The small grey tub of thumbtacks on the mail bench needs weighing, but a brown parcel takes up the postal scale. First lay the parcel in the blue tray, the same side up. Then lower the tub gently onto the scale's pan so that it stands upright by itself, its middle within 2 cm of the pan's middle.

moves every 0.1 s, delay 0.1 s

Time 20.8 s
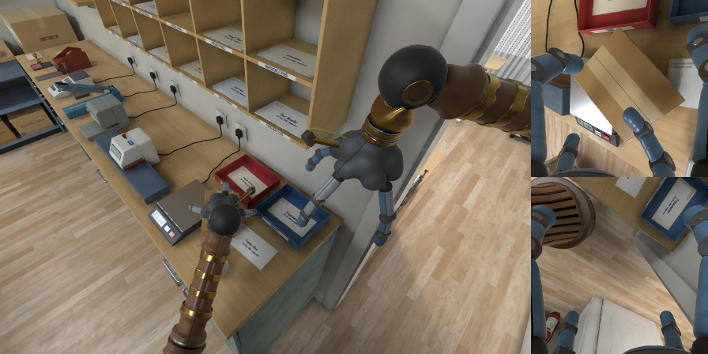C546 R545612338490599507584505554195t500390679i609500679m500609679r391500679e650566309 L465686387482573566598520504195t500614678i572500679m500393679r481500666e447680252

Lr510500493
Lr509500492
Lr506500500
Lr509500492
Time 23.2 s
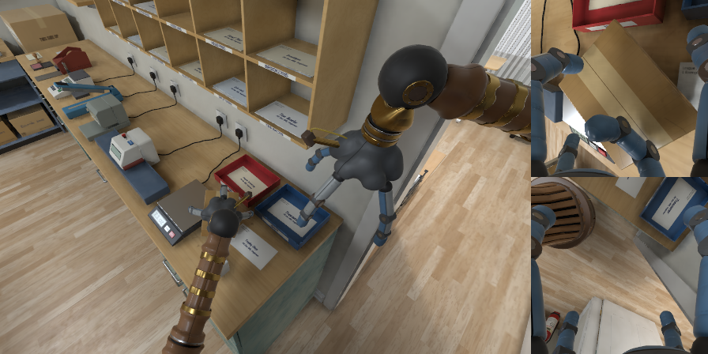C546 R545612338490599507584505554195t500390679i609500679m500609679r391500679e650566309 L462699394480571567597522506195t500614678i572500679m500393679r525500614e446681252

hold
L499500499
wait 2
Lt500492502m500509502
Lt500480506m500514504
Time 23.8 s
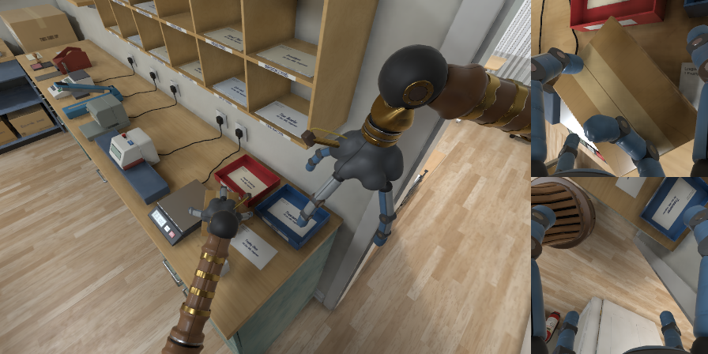C546 R545612338490599507584505554195t500390679i609500679m500609679r391500679e650566309 L461701395480571568597522506195t500614678i572500679m500393679r526500613e446681251

Lt500480506m500514504
Lt500481504m500514503
Lt500487501m500514502
Lt500490500m500514502
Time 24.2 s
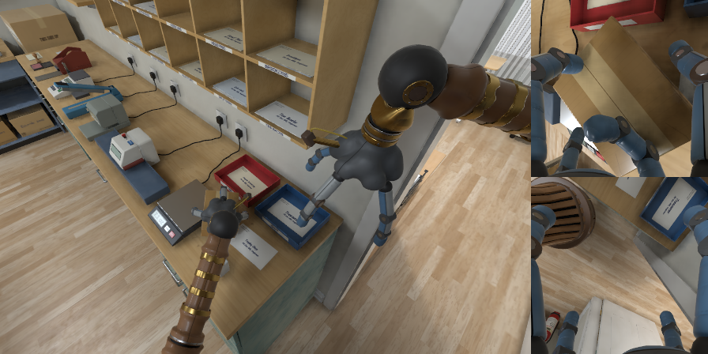C546 R545612338490599507584505554195t500390679i609500679m500609679r391500679e650566309 L461701395480571568597522506161t500590684i572500679m500409683r526500613e446681251

Lt500491499m500514501
Lt500491499m500514501
Lt500491498m500514500
Lt500491498m500514500
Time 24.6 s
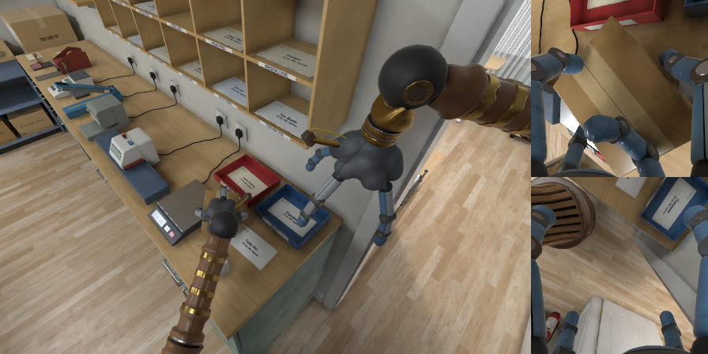C546 R545612338490599507584505554195t500390679i609500679m500609679r391500679e650566309 L461701395480571568597521506132t500578683i572500679m500426685r526500613e446681251

Lt500491498m500514499
Lt500488498m500514499
Lt500484497
Lt500480497
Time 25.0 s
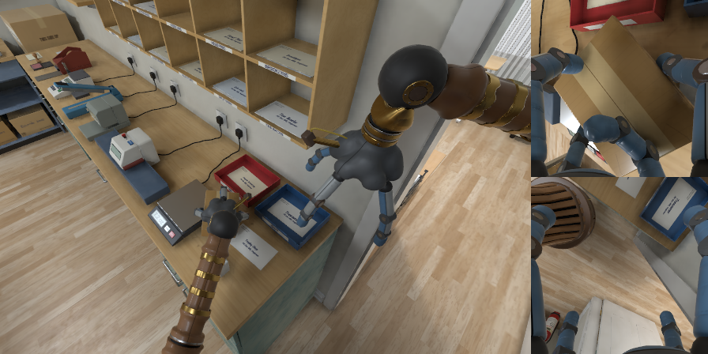C546 R545612338490599507584505554195t500390679i609500679m500609679r391500679e650566309 L461701395480571568597522506125t500574681i572500679m500430685r526500613e446681251

Lt500476497
Lt500476496
Lt500476495
L498498499
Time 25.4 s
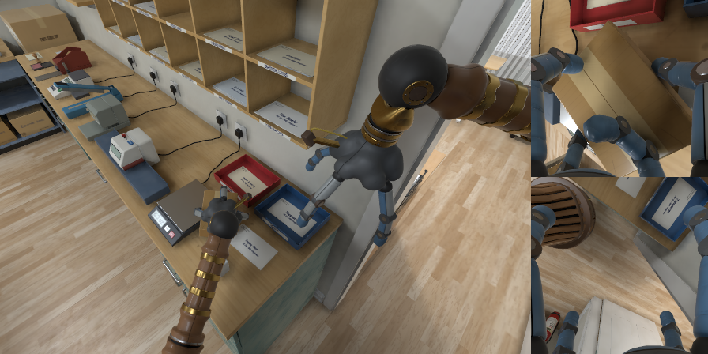C546 R545611338490599507584505554195t500390679i609500679m500609679r391500679e650566309 L461701395480571568597522506124t500565680i572500679m500422684r526500613e446681251

L499493499
L499487499500501499500
L499484499498503498500
L498483499496506497500
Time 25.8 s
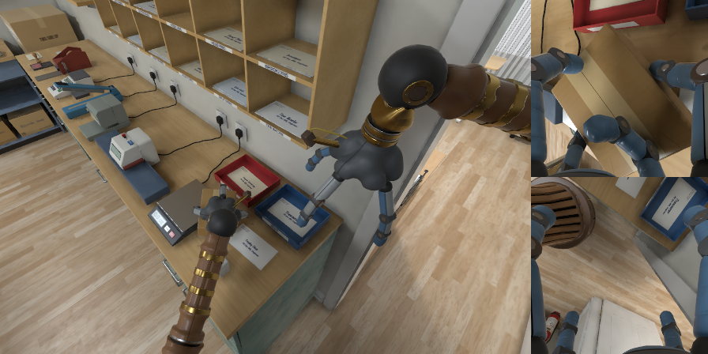C546 R545612338490599507584505554195t500390679i609500679m500609679r391500679e650566309 L461698395482572567598521505124t500563679i572500679m499420684r526500613e446680252

L498484499494508496500
L497487499493509495500
L497488500492510495500
L496487500492511494500
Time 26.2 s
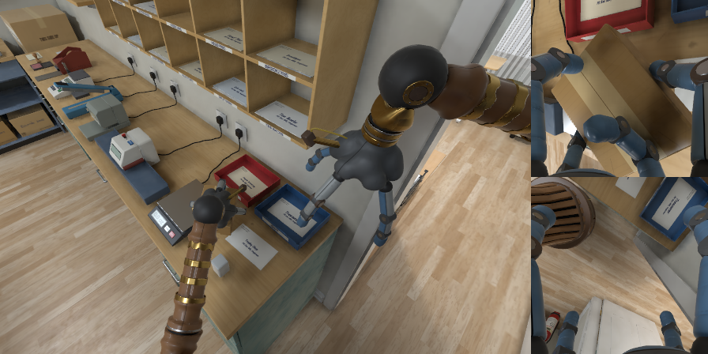C546 R545611338490599507584505554195t500390679i609500679m500609679r391500679e650566309 L461692395495578562598514490124t500563679i572500679m499420684r526500613e448680256

L497487500492510494500
L497489500493509495500
L498491499494507496500
L498492499495506497500
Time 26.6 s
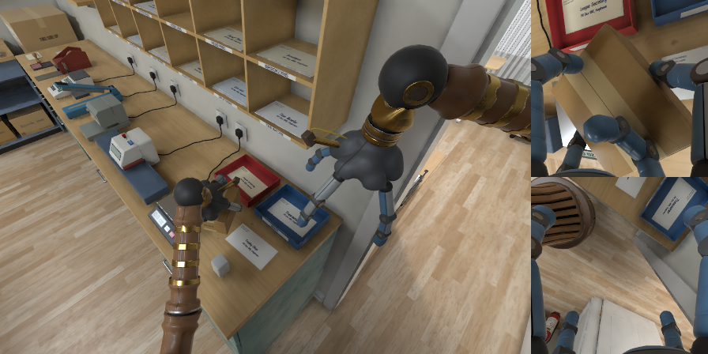C546 R545612338490599507584505554195t500390679i609500679m500609679r391500679e650566309 L461688395510585552597505474124t500563679i572500679m499419684r526500613e452678265

L498495499497504498500
L499497499
hold
hold
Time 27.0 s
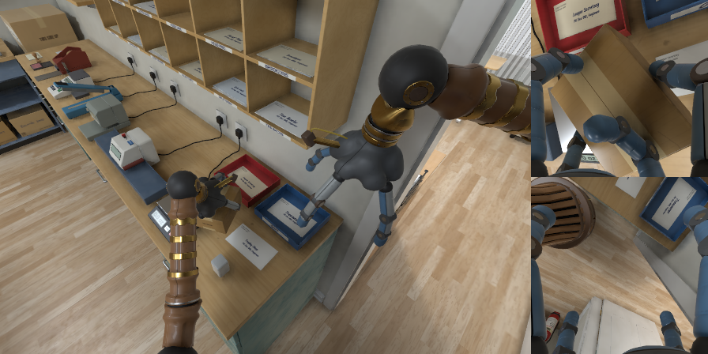C546 R545612338490599507584505554195t500390679i609500679m500609679r391500679e650566309 L461686395514586548595501470124t500563679i572500679m499419684r526500613e453677269

L511498500500502500500
L524498503500505500500
L534498505500507501500
L541497505500508501500
